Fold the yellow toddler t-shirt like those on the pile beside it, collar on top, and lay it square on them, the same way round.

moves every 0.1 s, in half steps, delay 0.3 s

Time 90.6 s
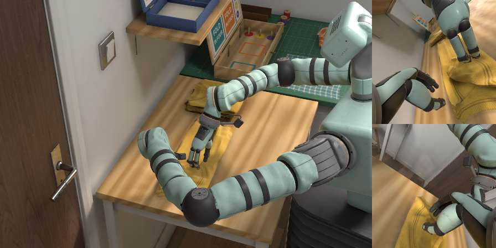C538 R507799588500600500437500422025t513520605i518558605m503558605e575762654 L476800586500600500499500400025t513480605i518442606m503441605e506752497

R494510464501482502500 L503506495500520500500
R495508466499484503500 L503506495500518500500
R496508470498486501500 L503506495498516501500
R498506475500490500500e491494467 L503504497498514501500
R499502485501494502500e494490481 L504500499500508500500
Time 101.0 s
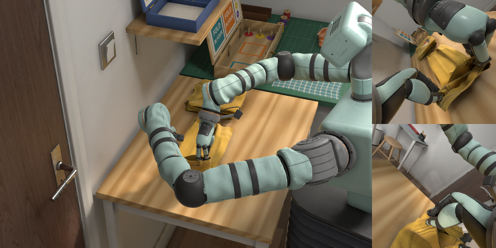C538 R510794591496600493457492410000t511532605i521538604m504541606e578756662 L483794601498600491474491404000t512468605i516456606m504458605e501750516

R519480542498500501500 L519480542
R519482544496500501500 L519482544497500503500
R520486546496500501500 L520484546497500503500
R520488548 L522486547496500501500
R520488548498500501500 L520490546
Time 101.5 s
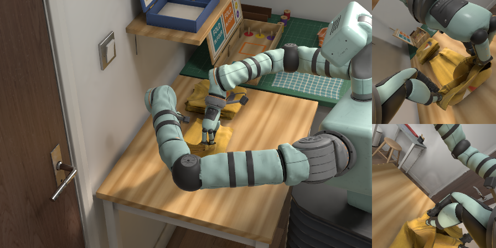C538 R515788602495599490457489410000t511532605i521538604m504541606e585756672 L488789613497599487473487405000t512468605i516456606m504458605e500748528

R520492546496500501500 L520492546496500501500
R518494547 L520492546
R518498547498500501500 L520496546499500503500
R519498544498500501500 L521498544497500503500
R519500542496500501500 L521500544
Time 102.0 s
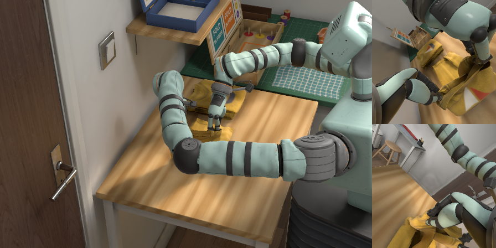C538 R519786615494599487457486411000t511532605i521538604m504541606e593757680 L493787625496598483473483405000t512468605i516456606m504458605e501746542

R519504542e528504520 L519502542496500501500
R519506542498500501500 L518506540
R515508539498498501500 L517508538499500503500
R514510535498498501500 L517510537499500503500
R516512535498500501500 L516510535496500501500
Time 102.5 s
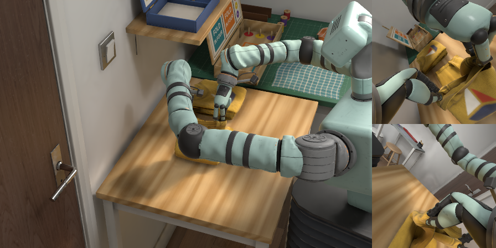C538 R524787628492599485457483411000t511532605i521538604m504541606e602758686 L497788638495598480473479406000t512468605i516456606m504458605e505746555

R515512533496500501500 L515512531
R514514529 L514514529499500503500
R511518526498500501500 L513516525499500503500
R510516524 L512516523498500501500
R510516522498500501500 L510516522496500501500
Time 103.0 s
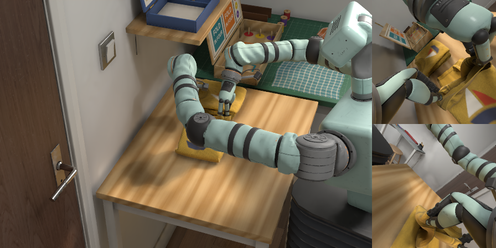C538 R528791638491598482458480412000t511532605i521538604m504541606e608762689 L501792648494597477474476407000t512468605i516456606m504458605e510747566

R508516518 L508516518
R505510509 L507510508
hold
R501498496
hold
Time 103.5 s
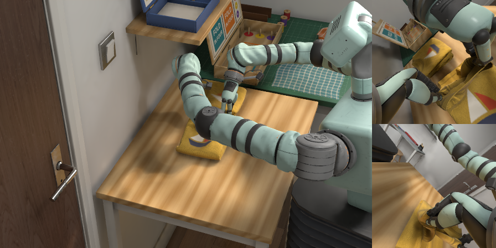C538 R530796644491598480458478412000t511532605i521538604m504541606e612765690 L503797654493596474474473407000t512468605i516456606m504458605e515748573

hold
hold
hold
R501496496 L503496495
hold
hold
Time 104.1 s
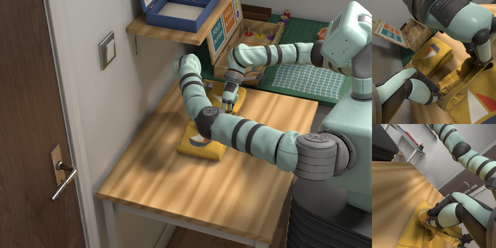C538 R530797644491598480458478412000t511532605i521538604m504541606e612765690 L503797654493596474474473407000t512468605i516456606m504458605e515748573

hold
R502502499499500503500 L502502499
R503508501 L503508501498500501500
R503512503498500501500 L503512503
R504514505 L503512503499500503500
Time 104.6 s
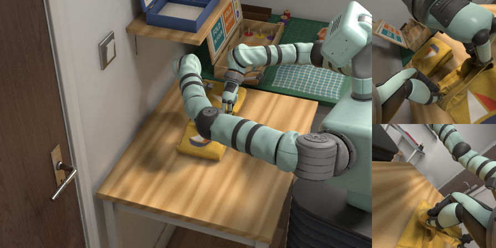C538 R530797644490598480458478412000t511532605i521538604m504541606e612765690 L503797654493596474474473407000t512468605i516456606m504458605e515749573

R504516505498500501500 L505514503499500503500
R506516504 L503516503
R506516504499500503500 L503518503498500501500
R504516505499500503500 L505516503
R504516505 L503514503498498501500
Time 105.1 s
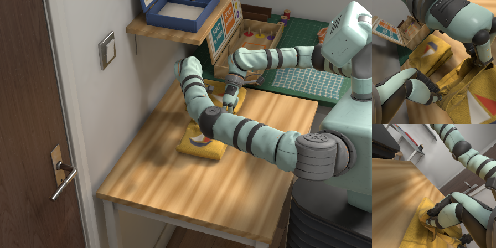C538 R531802646490597478458476412000t511532605i521538604m504541606e614769689 L504803656492596472474471408000t512468605i516456606m504458605e518751576

R504514505498500501500 L503514503
R503512503 L503512501498500501500
R503510501 L504510501
R503504501
L503498497501500502500
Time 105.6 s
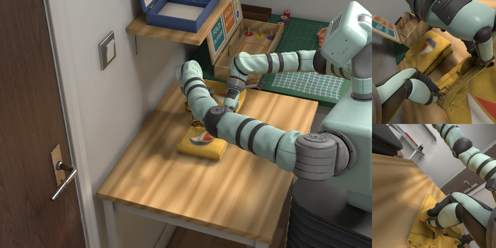C538 R531807647489597476459474413000t511532605i521538604m504541606e616772689 L504807658492595470475469408000t512468605i516456606m504458605e522753580

hold
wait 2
Rt504523491 Lt503479491i500514494
Rt503514495i496498499m499500498 Lt502488495i501506497m499499499
Rt502495499i497513502m499512499 Lt501506499i502490500m499486501
R501496497t502483499i497525501m499522499 Lt501518500i501483500m499479501
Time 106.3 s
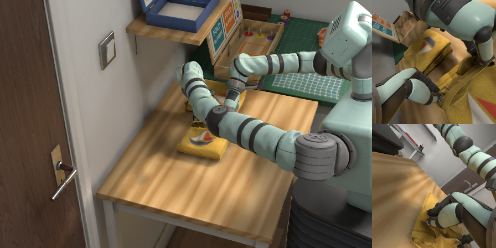C538 R531808648489597477458474413000t511532605i521538604m504541606e616772689 L504808658491595470475469408000t512468605i516456606m504458605e522753581

Rt503479500i500526501m500520500 Lt500521500i501479499m500482500
Rt501483500i499520499m500516500 Lm500487499
Rt500492500i500509499m500507500 Lt500507500i500492500m500494500
Rt500498500 Lt500502500i500498500
hold
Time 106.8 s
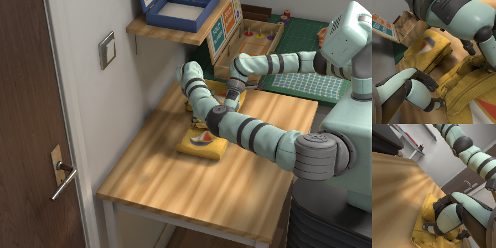C538 R532807648489597477458474413036t513515605i518563606m503563605e616772689 L504808658491595470475469408035t513485605i518436605m503437605e522753581

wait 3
R501496497 L501494497
hold
R502496499
R502496499
R502494499 L503494497
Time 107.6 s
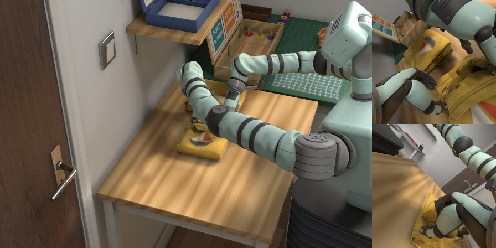C538 R532807648489597477458474413041t513513605i518566606m503565605e616772689 L504808658492595470475469408040t513487604i518434605m503434606e523753581

hold
hold
hold
R501496497
hold
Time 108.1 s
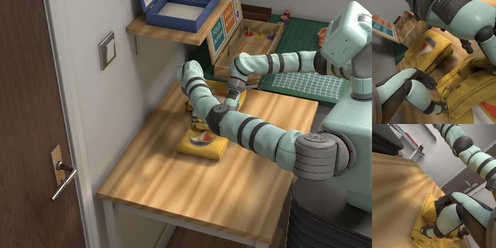C538 R532807648489597477458474413041t513513605i518566606m503566605e616772689 L505808659491595470475469408040t513487604i518434605m503434606e523752581

R502496499 L503494497
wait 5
L502496493
hold
hold
hold
R503496501502500499500 L504496499504500499500
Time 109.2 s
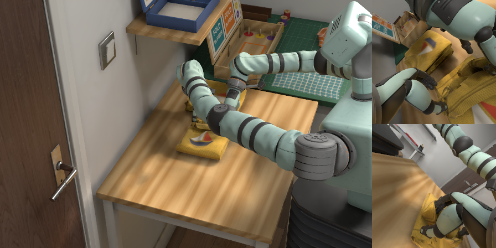C538 R532807648489597477458474413041t513513605i518566606m503566605e616772689 L505807659491595470475469408040t513487604i518434605m503434606e523752581

R504496505504500499500 L504496501506498498500
R504496507506500498500 L505496503508498497500
R504498507507500496500 L508496506509498497500
R505498509509500495500 L508496506511498496500
R506496511509500497500 L508496506511498496500
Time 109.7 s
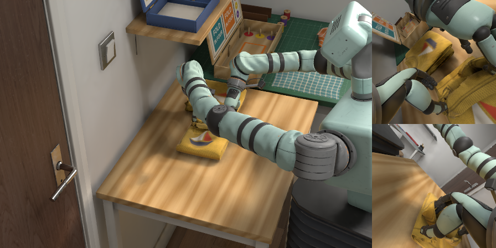C538 R532807650489597479458476412041t513513605i518566606m503566605e616771690 L505807660493596474475473407040t513487604i518434605m503434606e522753580

R504496511509500497500 L507496508512498498500
R504496513509500495500 L508496512512498498500
R507496515509500495500 L510498511509498497500
R510496516509500497500 L510498511509496497500
R508496516509500497500 L510496516510496499500e507498508
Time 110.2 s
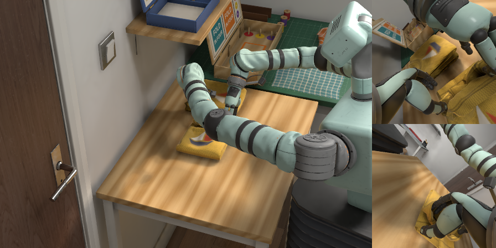C538 R533807653493599486458484411041t513513605i518566606m503566605e616768691 L507807663495598483476482405040t513487604i518434605m503434606e521755578

R508496518509500495500 L510496518510496499500
R509496520509500495500 L511494520510496499500
R509496520509500495500 L512494517508496497500
R508494516508500497500 L511494513506496498500
R506494513506500498500 L508494512506496500500
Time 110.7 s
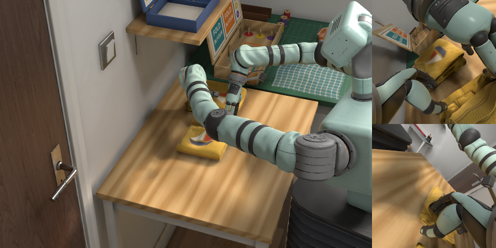C538 R536807660498600495457494410041t513513605i518566606m503566605e617764692 L509807669498600492480492402040t513487604i518434605m503434605e522755580

R505494509 L508492506506498500500
R504492505502500499500 L507490502
R503486501 L504486499504500499500
R503482501 L504480499504500499500
R502478499 L505476496504500501500
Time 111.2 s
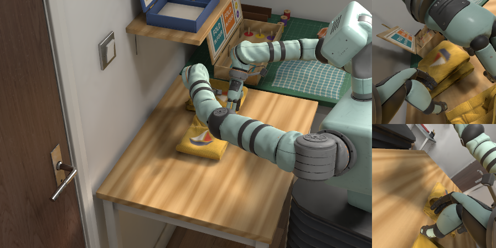C538 R537806664499600499457499410041t513513605i518566606m503566605e618762693 L511806673500600497482497402040t513487604i518435605m503435606e523755581

R502476499 L505474496
R502474499 L503476497502500499500
R502476499 L503476497
R501478497 L503478495
R501480497 L503480495
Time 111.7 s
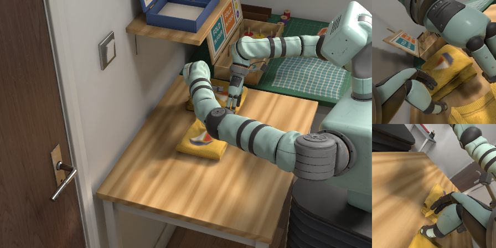C538 R538802664499600500457499410041t513513605i518566606m503566605e618759694 L512801674500600499482499402040t513487604i518435605m503434606e522753580

R501486497 L503486495
hold
hold
hold
hold
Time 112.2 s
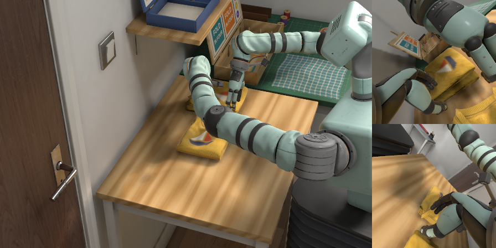C538 R538797665499600500457499410041t513513605i518566606m503566605e618758694 L512798673500600500482500402040t513487604i518435605m503434606e521752579

R500496494 L500496494
R496496489 L496496487 B501498498
R492498482 L493496479500498500500 B502495496
R488498477500498500500 L489498474 B502492495
R486498473500496500500 L485498469500498500500 B502490493
R484498467500496500500 L482496462500496500500 B503489491
R480496461500496500500 L480496456500496500500 B504487490
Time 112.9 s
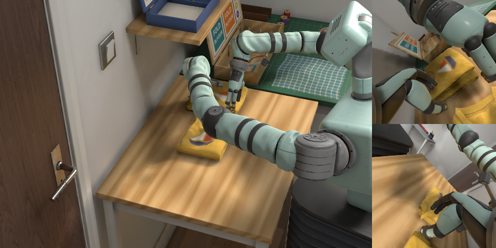C538 R537797664500600500457499410041t513513605i518566606m503566605e617758695 L512798673500600500482500402040t513487604i518435605m503434606e518752579

R478496457500496500500 L477498453500496500500 B504486490
R478498459500496500500e467496485 L476496453500496500500e474498459 B504486490
R478496459501496502500 L478496453499496498500e475496458 B504486490
R479496457501496502500 L478496455499496498500 B503486490
R482496460500496500500 L480498456500496500500 B503487490
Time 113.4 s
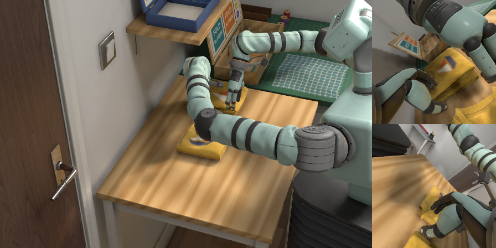C538 R538798664500600499457500410041t513513605i518566606m503566605e617758699 L512798673500600500482500402040t513487604i518435605m503434606e513753577

R484496466 L482496462 B503489492
R486498471500498500500 L485496469499498498500 B503491493
R488496477 L487496475499498498500 B502493494
R493496483500498500500 L492498482 B501495496
R498496490
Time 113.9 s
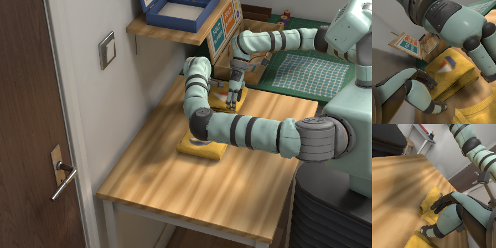C538 R538798664500600500457500410041t513513605i518566606m503566605e616758702 L512797673500600500482500402040t513487604i518435605m503434606e510753577

L500496496
L500496496
hold
hold
hold
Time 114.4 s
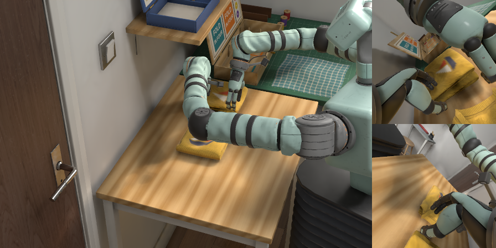C538 R538797664500600500457500410041t513513605i518566606m503566605e616758703 L512797673500600500481500402040t513487604i518435605m503434606e510753577

R503496497500506500500 L501496497
R503496492500514500500 L499496494500502500500
R503498492500518500500 L499496492
R502498490500520500500 L497496493500502500500
R504496489500522500500 L496498491500504500500
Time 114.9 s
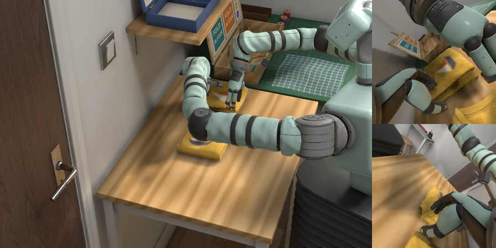C538 R538797664500600500452500412041t513513605i518566606m503566605e617758703 L512797673501600500481500402040t513487604i518435605m503434606e510753577

R504496489501524502500 L496498491
R502496490501526502500 L496496491501504502500
R501496488500526500500 L496496491
R501496488500526500500 L498496490500504500500
R503498488500528500500 L498498490500504500500
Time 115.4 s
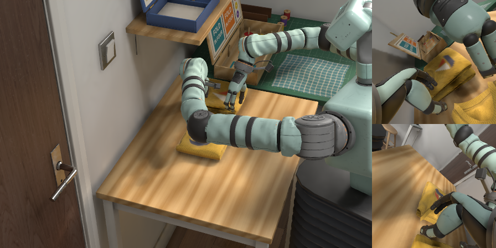C538 R538797661500600500434500425041t513513605i518566606m503566605e620757705 L510797671500600500478500402040t513487604i518435605m503434606e509753575

R503498488500530500500 L495498489500504500500
R501496487500532500500 L495496489500504500500
R501496487500532500500 L495496489500504500500
R501496487501532502500 L495496489500504500500
R501498487501534502500 L495496489500506500500
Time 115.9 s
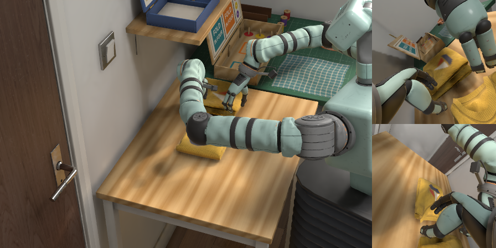C538 R538797658500600500416500446041t513513605i518566606m503566605e621755706 L509797668500600500474500403040t513487604i518435605m503434606e508754574

R499498487500534500500 L497498488500506500500
R499496487500534500500 L497498488500504500500
R499496487500534500500 L497496488500504500500
R499498487500536500500 L497496488500506500500
R499498487500536500500 L497498488
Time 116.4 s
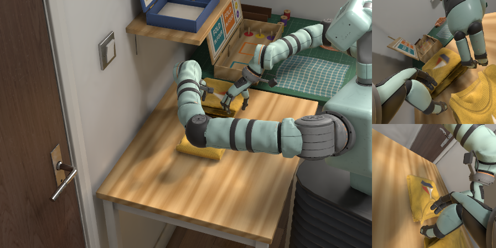C538 R538797655500600500403500475041t513513605i518566606m503566605e619753706 L507798666500600500470500405040t513487604i518435605m503434606e508754572

R497498488500536500500 L497498488501504502500
R497498488500534500500 L497496488500506500500
R497498488501534502500 L500496489500506500500
R497500488501536502500 L500498489500504500500
R495500489500534500500 L498498490500504500500
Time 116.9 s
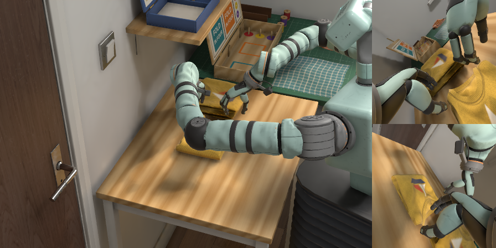C538 R536798652500600500400500508041t513513605i518566606m503566605e614752702 L506798663500600500465500406040t513487604i518435605m503434606e507755570

R496502491500534500500 L497500488500506500500
R496500491500534500500 L500502489500506500500
R495500489500532500500 L500502489
R496502491500532500500 L500502489500504500500
R494502492500532500500 L500502491500506500500
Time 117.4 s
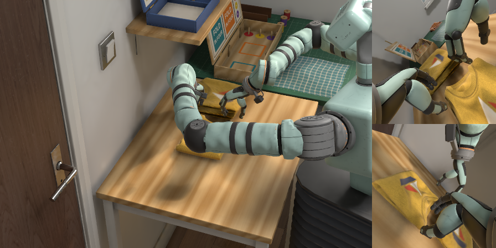C538 R535799649500600500410500543041t513513605i518566606m503566605e606751697 L505798660500600500461500408040t513487604i518435605m503434606e507756568

R495504493502530499500 L500502491
R496502491500528500500 L500502491500504500500
R497502493500526500500 L500502491500504500500
R495502493501526502500 L500504491498504501500
R495502493501526502500 L503504492498504501500
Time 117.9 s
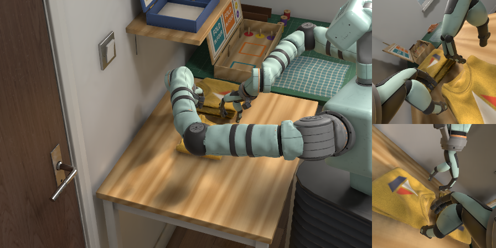C538 R533800647500600500424500565041t513513605i518566606m503566605e598749690 L504800658500600500457500410040t513487604i518435605m503434606e507757566

R496500495500524500500 L504502494500504500500
R496500495500520500500 L501502493
R496502495500520500500 L501502493501504502500
R497500497500518500500 L502500495
R498500496500514500500 L503500497500502500500
